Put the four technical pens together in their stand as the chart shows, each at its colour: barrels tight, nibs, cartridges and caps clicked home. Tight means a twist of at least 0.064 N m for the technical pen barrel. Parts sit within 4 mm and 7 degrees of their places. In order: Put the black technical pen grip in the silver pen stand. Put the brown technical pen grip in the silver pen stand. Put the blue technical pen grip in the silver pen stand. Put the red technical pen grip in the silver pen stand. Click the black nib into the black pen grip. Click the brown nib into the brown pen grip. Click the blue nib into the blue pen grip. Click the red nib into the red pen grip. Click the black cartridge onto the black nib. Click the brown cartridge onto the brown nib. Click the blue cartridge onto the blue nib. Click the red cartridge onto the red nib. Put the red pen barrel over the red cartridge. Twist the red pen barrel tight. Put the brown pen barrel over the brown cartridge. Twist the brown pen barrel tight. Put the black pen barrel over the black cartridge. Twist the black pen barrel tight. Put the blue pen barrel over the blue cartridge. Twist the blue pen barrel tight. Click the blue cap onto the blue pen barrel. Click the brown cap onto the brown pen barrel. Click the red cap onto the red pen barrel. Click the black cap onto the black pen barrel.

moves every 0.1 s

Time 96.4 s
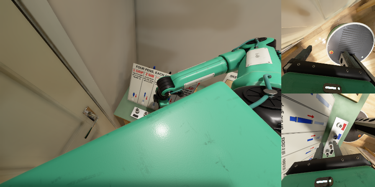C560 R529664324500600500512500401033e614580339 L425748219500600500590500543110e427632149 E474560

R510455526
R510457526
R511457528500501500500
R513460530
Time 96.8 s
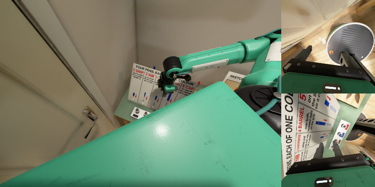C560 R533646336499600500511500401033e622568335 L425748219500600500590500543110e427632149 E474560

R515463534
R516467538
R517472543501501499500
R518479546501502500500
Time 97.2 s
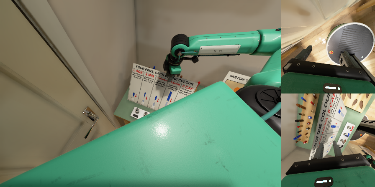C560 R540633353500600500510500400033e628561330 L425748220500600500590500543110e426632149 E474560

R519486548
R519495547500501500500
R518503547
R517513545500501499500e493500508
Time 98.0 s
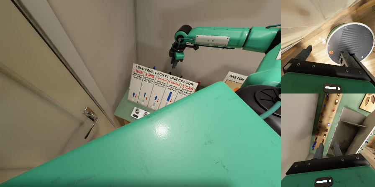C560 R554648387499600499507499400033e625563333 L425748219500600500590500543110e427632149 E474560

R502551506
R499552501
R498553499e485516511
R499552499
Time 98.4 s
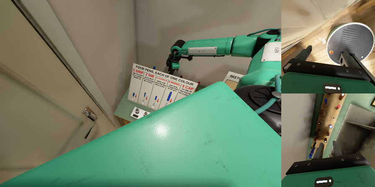C560 R554670388500600499507499400033e619570337 L425748219500600500590500543110e427632149 E474560

R500550499
R500543498
R500534498
R500523499
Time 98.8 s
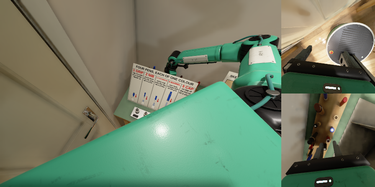C560 R554687388500600499507500400033e613577340 L425748219500600500590500543110e427632149 E474560

R500515499
R499509499
R499505498
hold
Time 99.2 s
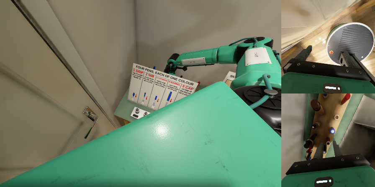C560 R554691388500600500507500400033e612580341 L425748219500600500590500543110e427632149 E474560

hold
R500499499
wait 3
R499502499
R499505499500501499500
R499508499
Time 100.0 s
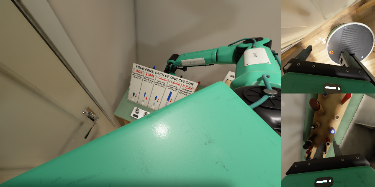C560 R554692388500600500507500400033e611581341 L425748219500600500590500543110e427632149 E474560

R499509499
R499508499
R500506500
R500503500
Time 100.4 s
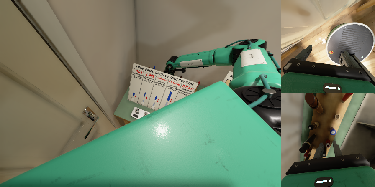C560 R554696389500600500506500400033e609583342 L425748219500600500590500543110e427632149 E474560

R500502500
hold
R500499499500500500468
hold
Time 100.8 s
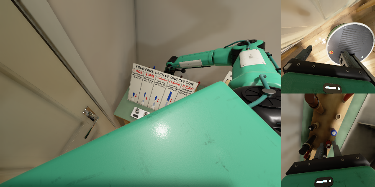C560 R554697389500600500506500400018e609583342 L425748219500600500590500543110e427632149 E474560

hold
R499499499
hold
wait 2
R500495499
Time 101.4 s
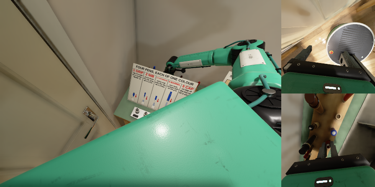C560 R554697389500600500506500400016e609584342 L425748219500600500590500543110e427632149 E474560

R500490499
R499482499
R499476499
R500468499
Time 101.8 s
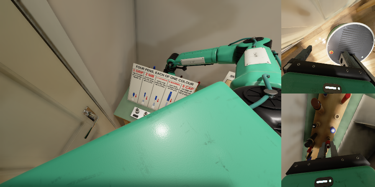C560 R554689389500600500506500400016e611580341 L425748219500600500590500543110e427632149 E474560

R500461499e513480496
R501452499e515477495
R500447499e516477493
R500444499e516479491
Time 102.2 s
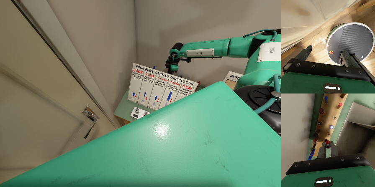C560 R554672389500600500506500400016e617571338 L425748219500600500590500543110e427632149 E474560

R500443499e514480491
R500443498e513481491
R501443495
R501444490
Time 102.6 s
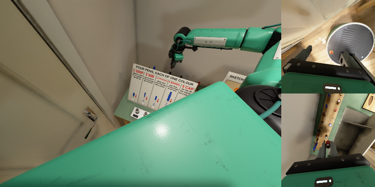C560 R554646388500600500507500400016e624564334 L425748219500600500590500543110e427632149 E474560

R500447483
R499450472500499500500
R497456463
R495468453
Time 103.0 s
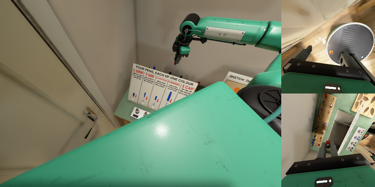C560 R554626376500600501507501400016e630559327 L425748219500600500590500543110e427632149 E474560

R494479446499499500500
R492492444
R490502445499499500500
R489513446
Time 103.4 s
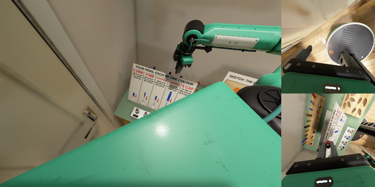C560 R550624354500600500509500400016e635557321 L425748220500600500590500543110e426632149 E474560

R488520446500499500500
R489525448
R489528451499499500500
R490532455499499500500
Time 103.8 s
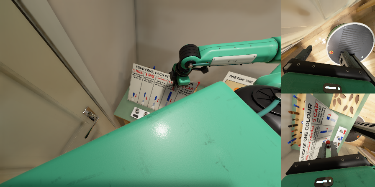C560 R546636333501600500510500400016e635560321 L425748220500600500590500543110e426632150 E474560

R490537459e489512515
R491541464500499500500
R492542467
R493543467
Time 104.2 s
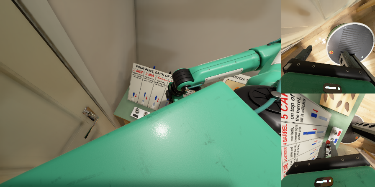C560 R542652318501600500511500401016e629566328 L425747220500600500590500543110e427632149 E474560

R493546470500499501500
R494549473
R494549478
R496543485
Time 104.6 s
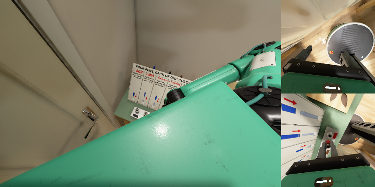C560 R540670309500600500512500401016e621579333 L425747220500600500590500543110e426632149 E474560

R498536491
R499526496e490513504
R499518498e492508503
R500511499
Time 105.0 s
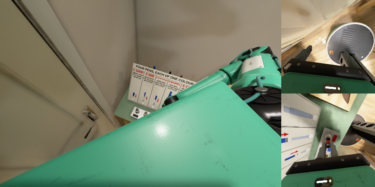C560 R539684307500600500512500401016e617586334 L425748219500600500590500543110e427632149 E474560

R500506499
hold
hold
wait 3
R500500498
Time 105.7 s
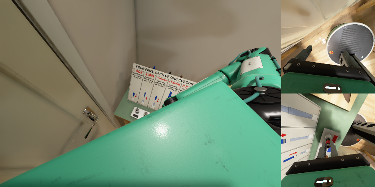C560 R539685307500600500512500401016e616587334 L425748220500600500590500543110e427632149 E474560

R501502498
R502505498
R501506499
R500506499
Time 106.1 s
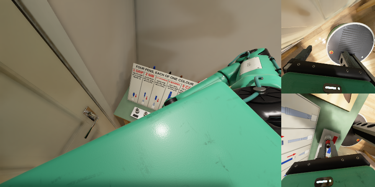C560 R539687306500600500512500401016e616588334 L425748220500600500590500543110e427632149 E474560

R500506500
R501506499
R500505499
R500503499
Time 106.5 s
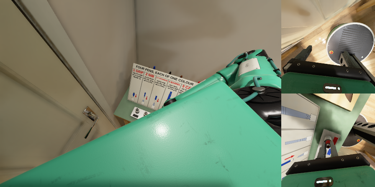C560 R539690306500600500512500401016e615589334 L425748220500600500590500543110e427632149 E474560

R500502499
R500503499
R500502499
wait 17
R500502500
hold
hold
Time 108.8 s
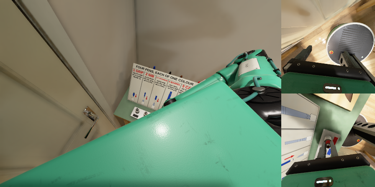C560 R539690307500600500512500401016e615590334 L425748220500600500590500543110e427632149 E474560

R501502499
hold
R500502499
hold
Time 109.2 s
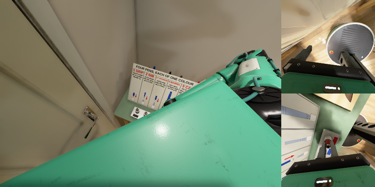C560 R539690306500600500512500401016e615590334 L425748220500600500590500543110e427632149 E474560

R499502498
R499502499
R499502500
R501501499
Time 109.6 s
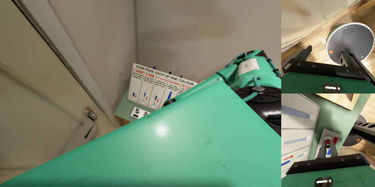C560 R539690306500600500512500401016e615590334 L425748220500600500590500543110e427632149 E474560

R501500498
R501501498
R500502499
R500502499500500501500
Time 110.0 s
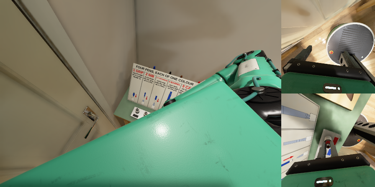C560 R539691306500600500512500401016e615590334 L425748220500600500590500543110e427632149 E474560

R500502499
R500502499
R500502499
R500502499500500501500
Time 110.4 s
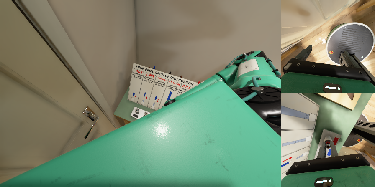C560 R539692306499600500512500401016e615591334 L425748220500600500590500543110e427632149 E474560

R500502499
R500502499
R500502499
R499503499
R499504499500500501500
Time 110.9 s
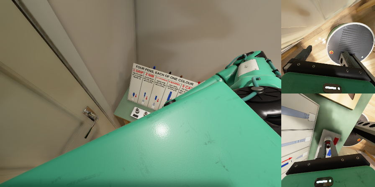C560 R539693307498600500512500401016e615591334 L425748220500600500590500543110e427632149 E474560

R500503499
hold
R500502499
hold
hold
R500499499
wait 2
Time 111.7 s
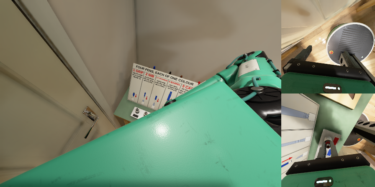C560 R539692306497600500512500401016e616591333 L425748220500600500590500543110e427632149 E474560

hold
hold
R500500499500500498517
R501499499500500497500
R501493499
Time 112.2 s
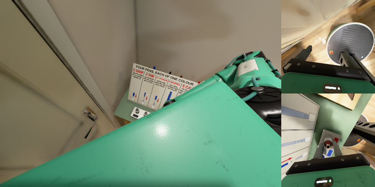C560 R539692306500600500512500401033e615591334 L425748219500600500590500543110e427632149 E474560

R500487499
R501478500
R503470503500498500500
R504460511500495500500
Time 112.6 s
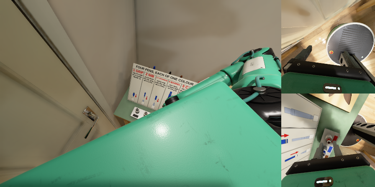C560 R540684307500600500513500401033e618587333 L425748220500600500590500543110e427632149 E474560

R506454519500493500497
R508452524500492499507
R509453526500491499500
R509453527500490500500
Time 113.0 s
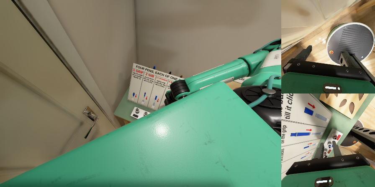C560 R543662318500600500526500403030e627573329 L425748220500600500590500543110e427632149 E474560

R510453527500490500500
R511455529500489500500
R510456532500488500497
R510458537500486499507
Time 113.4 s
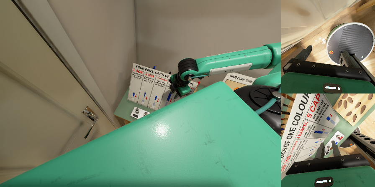C560 R547646329500600500539500408026e635561321 L425748220500600500590500543110e426632149 E474560

R509462540500484499500
R510469542500483500500
R511476542500482500500
R513483543500482500500
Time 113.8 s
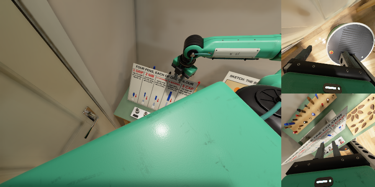C560 R552631349500600499563500422027e638557318 L425748220500600500590500543110e426632149 E474560

R513490544500482500500
R515496547501482499500
R516500550501482499500
R517507550501482500500e492499512
